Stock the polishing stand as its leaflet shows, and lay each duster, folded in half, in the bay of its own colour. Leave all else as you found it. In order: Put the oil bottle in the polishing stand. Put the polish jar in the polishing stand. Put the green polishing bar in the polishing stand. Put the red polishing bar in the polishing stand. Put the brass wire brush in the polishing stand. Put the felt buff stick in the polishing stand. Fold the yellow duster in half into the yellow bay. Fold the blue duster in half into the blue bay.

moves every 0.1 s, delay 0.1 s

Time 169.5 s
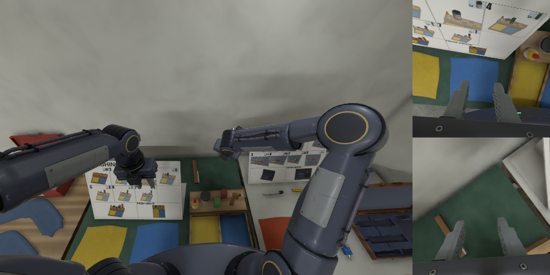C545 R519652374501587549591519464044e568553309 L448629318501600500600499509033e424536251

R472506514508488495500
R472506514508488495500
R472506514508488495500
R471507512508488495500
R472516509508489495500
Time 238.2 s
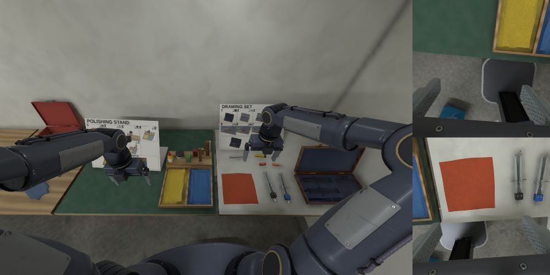C545 R556635353499600500600501502110e585546287 L432638325500600499600500502110e425537260

hold
hold
hold
hold
hold
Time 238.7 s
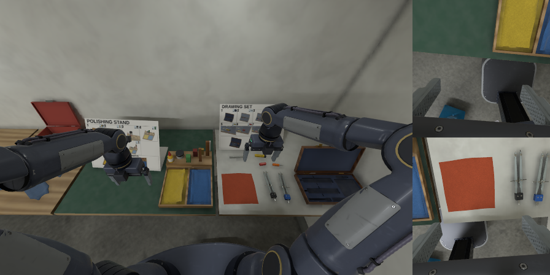C545 R556635353499600500600501502110e585546287 L432638325500600499600500502110e425537260

done
